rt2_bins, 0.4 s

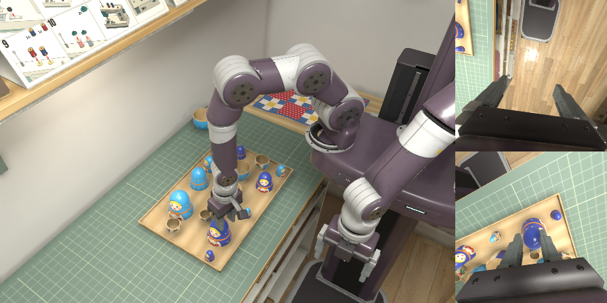R 285 -379 112, -1 1 -100, 97 -24 -1, 36. L 349 -29 299, 0 0 -100, 0 100 0, 94. Base. Camera 861 0 1071, -60 -39 -69, -55 84 0

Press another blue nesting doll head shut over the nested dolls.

0 176 123 110 127 127 80 158 128 128 128 128 128 128 0 128 128 128
